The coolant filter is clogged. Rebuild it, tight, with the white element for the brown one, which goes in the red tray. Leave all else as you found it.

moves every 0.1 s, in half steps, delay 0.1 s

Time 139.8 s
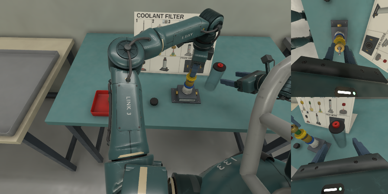C553 R588624370460556573588500548080e673601288 L548617370500600500536500593029e486563326

L498500501500612500500
L498500501500612500500
L499500503500610500500
L499500503500610500500
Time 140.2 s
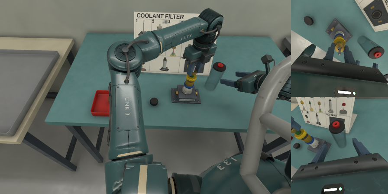C553 R588624370460556573588500548080e673601288 L548618369500600500593500536029e486566327

L499500503500612500500
L499500503500612500500e500504500
L499500503500612500500
L501500502502612499500
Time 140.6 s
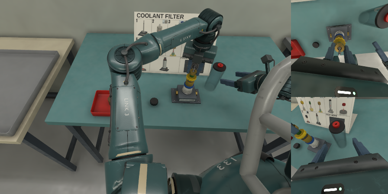C553 R588624370460556573588500548080e673601288 L548618369500600500589500455029e486568327

L501500502502612499500
L501500502500612500500
L501500502500612500500
L501500502502612499500
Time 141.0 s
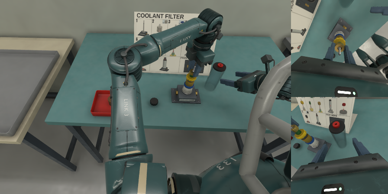C553 R588624370460556573588500548080e673601288 L548618369500600500526500403029e486571328

L501500502502612499500
L501500502500610500500
L501500502500610500500
L501500502502608499500
